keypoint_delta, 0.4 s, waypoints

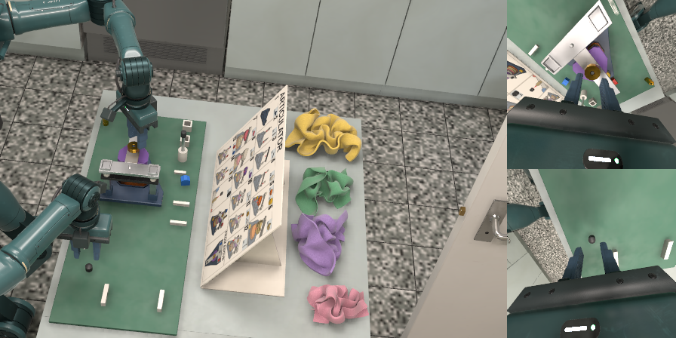R -220 1470 1022, 0 100 0, 100 0 -5, 32. L -136 1387 1300, 1 100 -1, -58 1 82, 32. Base. Camera 1543, 8 75 66, 99 -10 0

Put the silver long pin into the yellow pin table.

R500500500 L597506565484499485516500522 B500500500
